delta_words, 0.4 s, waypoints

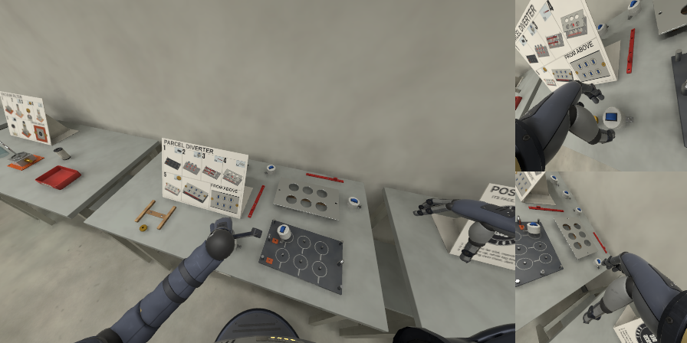R 449 405 187, 0 100 0, -23 0 97, 96, tips 15 -12 123, 21 106 124, 4 106 125, -13 107 122, -28 104 102. L -107 643 281, 0 100 0, 24 0 -97, 64, tips 15 -7 124, 24 -86 125, 7 -87 126, -10 -40 66, -21 -39 59. Base. Camera 718, 0 71 70, 100 0 0

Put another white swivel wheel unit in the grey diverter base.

R right 0t500500500i500500500m500500500r500500500 L left 2 down 36 away 2t500501500i500500500m500500500r500500500l500500500 B500500500
